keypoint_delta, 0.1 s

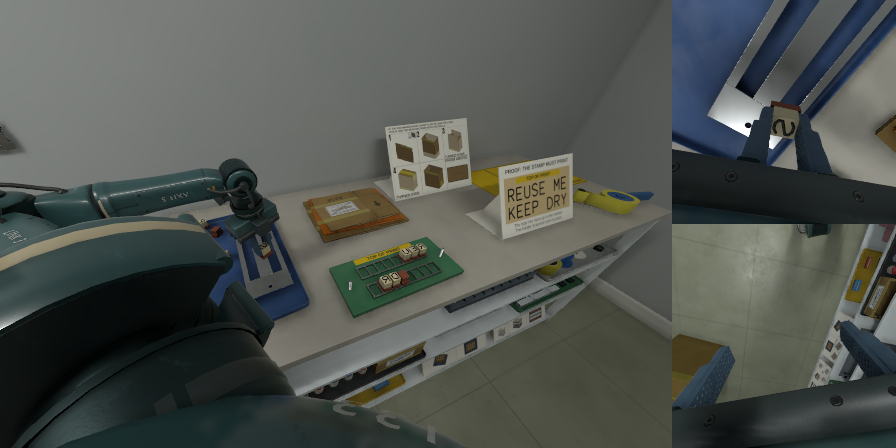R 429 224 -116, 0 100 0, -72 0 70, 110. L -191 411 429, 2 100 8, 65 -8 76, 24. Base. Head 44 38. Camera 1372, 0 61 79, 100 0 0

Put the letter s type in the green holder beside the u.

R500500500500501500500501500 L563500500502499487505498524 B500500500 E499500
